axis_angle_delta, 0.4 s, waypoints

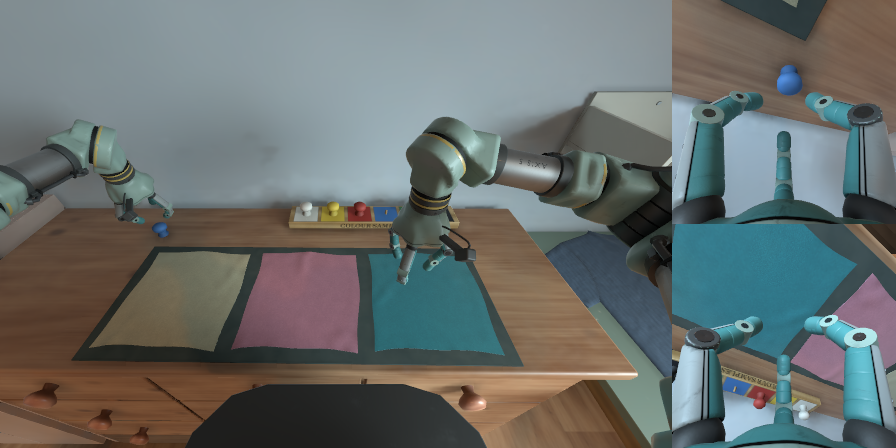R 443 -150 999, 0 0 -100, 1 100 0, 53, tips 0 -35 146, 30 17 146, -30 17 146. L 659 491 963, 31 13 -94, -76 63 -16, 53, tips 0 35 147, 30 -17 147, -30 -17 146. Base. Head 0 41. Camera 111 -5 1401, 75 0 -66, 0 -100 0

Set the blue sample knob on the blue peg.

right position: 0.0 0.7 0.1; rotation: -0.97 -0.07 0.23 0.4; gripper: 5.3; thumb: 0.0 0.0 0.0; index: 0.0 0.0 0.0; middle: 0.0 0.0 0.0
left position: 0.0 0.7 -0.4; rotation: -0.98 0.02 0.22 0.4; gripper: 5.3; thumb: 0.0 0.0 0.0; index: -0.1 0.0 0.0; middle: -0.1 0.0 0.0
base: 0.0 0.1 0.1
head: 0.1 0.0
